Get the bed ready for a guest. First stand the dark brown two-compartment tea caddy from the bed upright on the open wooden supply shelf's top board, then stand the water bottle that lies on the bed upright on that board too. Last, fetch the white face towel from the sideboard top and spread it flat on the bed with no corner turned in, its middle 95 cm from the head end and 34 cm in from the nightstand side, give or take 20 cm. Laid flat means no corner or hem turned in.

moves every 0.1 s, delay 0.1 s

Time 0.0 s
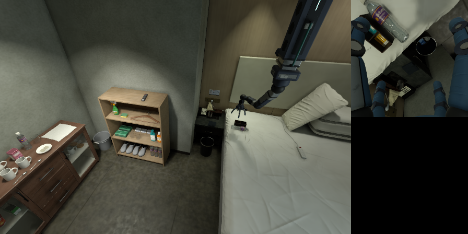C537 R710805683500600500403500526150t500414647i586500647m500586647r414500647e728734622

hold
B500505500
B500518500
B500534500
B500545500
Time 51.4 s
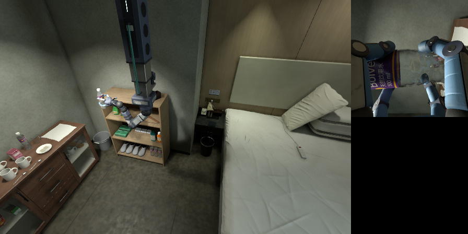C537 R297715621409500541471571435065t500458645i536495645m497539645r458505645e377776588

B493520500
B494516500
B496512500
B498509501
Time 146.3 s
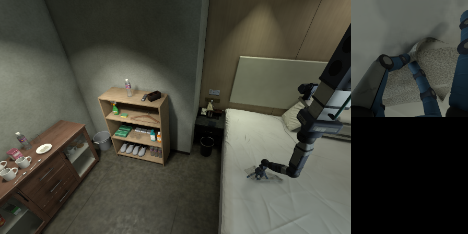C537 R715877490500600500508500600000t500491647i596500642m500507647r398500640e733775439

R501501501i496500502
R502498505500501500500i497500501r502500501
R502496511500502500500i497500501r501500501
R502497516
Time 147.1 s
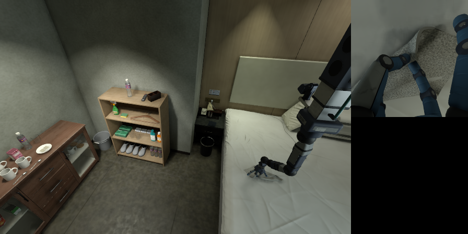C537 R717876499500600500509500600000t500491647i590500645m500507647r402500642e730776446

R503499513
R502500507
R501500502
hold
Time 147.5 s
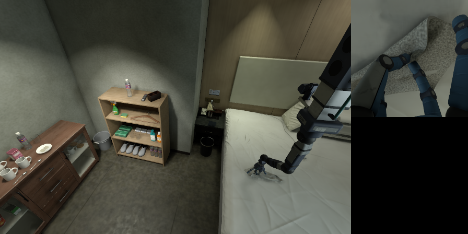C537 R718876504500600500508500600000t500491647i590500645m500507647r404500643e729777449

hold
hold
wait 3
R500494504
R501487507
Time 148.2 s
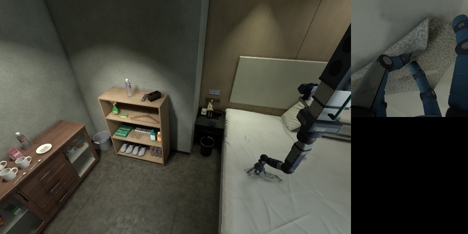C537 R718875504500600500508500600000t500491647i590500645m500507647r404500643e729777448

R502483509
R503481509
R502482508500499500500
R502485506
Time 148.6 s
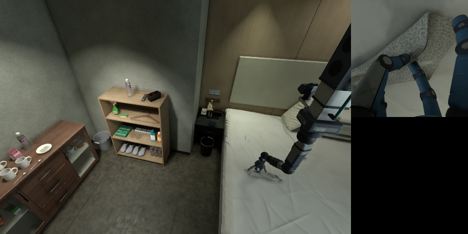C537 R719867508500600500508500600000t500491647i590500645m500507647r404500643e729777448

R501491503
hold
hold
hold
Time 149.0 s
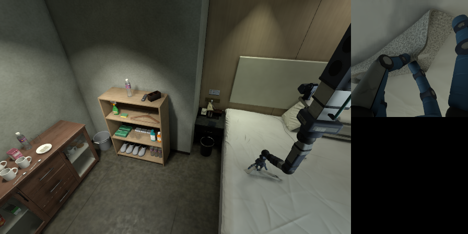C537 R719864509500600500507500600000t500491647i590500645m500507647r404500643e729776447

R502492504500502500500
R504484507500504500500
R506479510500505500500
R508477511499506500500
